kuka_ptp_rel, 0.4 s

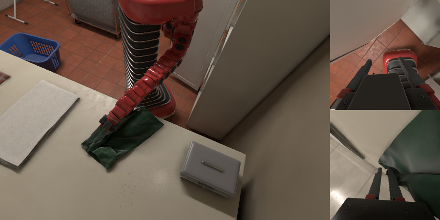R joints 118 28 14 2 -18 -10 -10, -567 -647 928, -83 -33 -45, 54 -68 -50, 18. L joints -5 4 -35 36 -89 -38 -50, 406 169 697, 0 0 -100, 0 -100 0, 80. Torso joints 567. Camera -451 -1032 1750, 29 45 -84, 92 -38 12

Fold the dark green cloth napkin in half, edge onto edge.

R: PTP_REL {A1 -3.42, A2 1.92, A3 4.37, A4 -2.11, A5 -0.03, A6 1.37, A7 -13.21}
L: PTP_REL {A1 0.15, A2 -0.07, A3 -0.10, A4 -0.05, A5 0.15, A6 0.10, A7 0.14}
SET_torso({t1 1.1})
